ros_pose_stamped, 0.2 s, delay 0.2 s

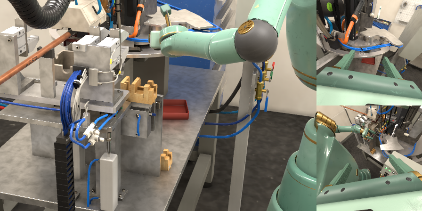R 282 -44 756, 0 76 -65, 100 6 6, 110. L 335 409 428, 87 -41 -26, -43 -90 -2, 82. Camera -959 1200 904, 78 -46 -42, -50 -87 3
right_pose: {position: {x: 0.2819, y: -0.0441, z: 0.7560}, orientation: {x: -0.614, y: -0.669, z: -0.309, w: 0.284}}
right_gripper: {position: 0.1100}
left_pose: {position: {x: 0.3349, y: 0.4090, z: 0.4284}, orientation: {x: 0.773, y: -0.182, z: 0.594, w: 0.124}}
left_gripper: {position: 0.0820}

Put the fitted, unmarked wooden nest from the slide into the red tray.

right_pose: {position: {x: 0.2812, y: -0.0447, z: 0.7561}, orientation: {x: -0.613, y: -0.669, z: -0.310, w: 0.284}}
left_pose: {position: {x: 0.3188, y: 0.4244, z: 0.4135}, orientation: {x: 0.786, y: -0.030, z: 0.617, w: 0.018}}
